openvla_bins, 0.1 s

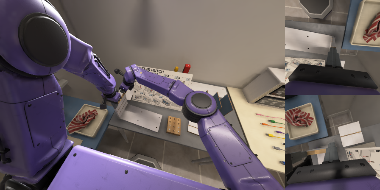R -142 -28 668, -44 42 79, 34 -74 58, 0. L -174 68 613, 0 61 79, -94 -28 21, 0. Base. Head 14 52. Camera 699, 0 -62 -79

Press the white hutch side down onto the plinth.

128 128 128 128 128 128 0 128 128 128 128 128 128 0 128 128 128 128 128
